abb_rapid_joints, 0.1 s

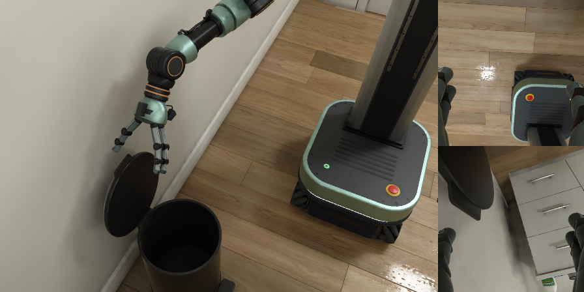R joints 17 38 65 53 -43 -99, 643 -531 665, 72 1 -69, 16 97 19, 126, tips 0 -75 146, 12 74 147, -12 74 147. L joints 5 0 108 0 -113 90, 433 237 649, 0 0 -100, 0 -100 0, 126, tips 0 75 145, 12 -74 147, -12 -74 147. Torso joints 554. Camera 1125 -90 1499, -56 -26 -78, -43 90 1
T_ROB_R: MoveAbsJ [17.5,37.7,64.6,52.8,-43.3,-99.2], vmax, fine, tool0;
T_ROB_R: g_MoveTo 126.1;
T_ROB_R: Set_thumb [0.0,-74.9,145.6];
T_ROB_R: Set_index [11.5,73.7,146.7];
T_ROB_R: Set_middle [-11.5,73.7,146.7];
T_ROB_L: MoveAbsJ [5.3,0.0,108.0,-0.1,-113.3,89.9], vmax, fine, tool0;
T_ROB_L: g_MoveTo 126.1;
T_ROB_L: Set_thumb [0.0,75.2,145.4];
T_ROB_L: Set_index [11.5,-74.1,146.5];
T_ROB_L: Set_middle [-11.5,-74.1,146.5];
Set_torso [554.2];

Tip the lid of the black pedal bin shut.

T_ROB_R: MoveAbsJ [24.0,35.3,52.6,55.9,-40.9,-108.9], vmax, fine, tool0;
T_ROB_R: Set_index [11.5,73.6,146.8];
T_ROB_R: Set_middle [-11.5,73.6,146.8];
